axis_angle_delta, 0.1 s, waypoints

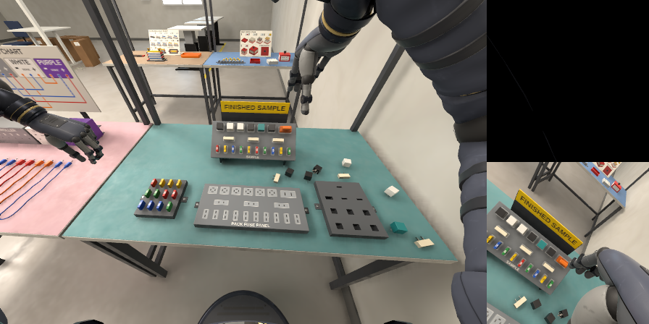R 494 -123 399, 0 0 -100, 100 0 0, 96, tips 15 -12 123, 21 106 124, 4 106 125, -13 107 122, -28 104 102. L 485 470 215, 0 0 -100, 0 100 0, 22, tips 15 -28 124, 24 -65 126, 6 -66 125, -10 -40 66, -22 -39 60. Base. Head 0 45. Camera 132 0 553, 71 0 -71, 0 -100 0

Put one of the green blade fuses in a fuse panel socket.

right position: 0.0 0.0 0.0; thumb: 0.0 0.0 0.0
left position: -0.2 -1.1 -1.6; rotation: 0.55 -0.31 0.78 0.3; thumb: 0.0 0.0 0.0; index: -0.1 0.0 0.0; middle: 0.1 0.0 0.0; ring: 0.0 0.0 0.0; little: 0.0 0.0 0.1
base: 0.0 0.0 0.0
head: -0.2 0.0
